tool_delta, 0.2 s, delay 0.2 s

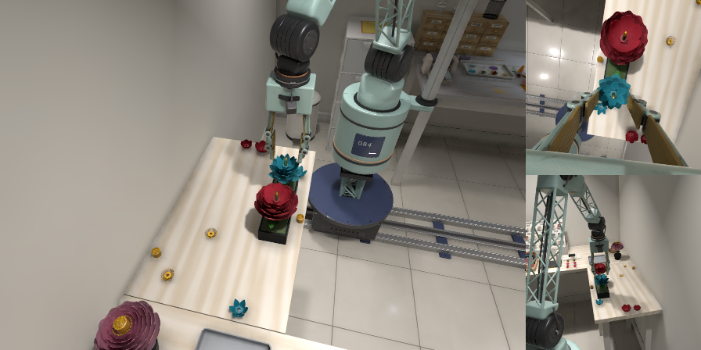R 69 600 706, 0 100 0, -98 0 19, 73. Base. Camera 788, 0 70 71, 100 0 0

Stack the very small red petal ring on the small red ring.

R476514482501499484500 B500500500
